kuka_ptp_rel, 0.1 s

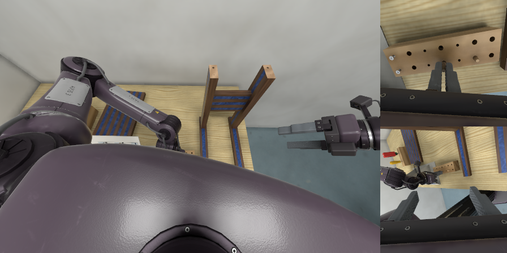R joints 95 104 -80 136 -69 46 -43, 306 -227 383, 0 71 -70, 0 -70 -71, 90. L joints 73 36 -120 129 -66 -35 -1, 222 126 78, 0 0 -100, 0 -100 0, 6. Torso joints 758. Base. Camera 113 14 727, 42 11 -90, 25 -97 0

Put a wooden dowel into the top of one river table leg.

L: PTP_REL {A1 0.28, A2 0.10, A3 0.20, A4 0.25, A5 -0.32, A6 0.31, A7 0.23}
L: GRIP(0.0)
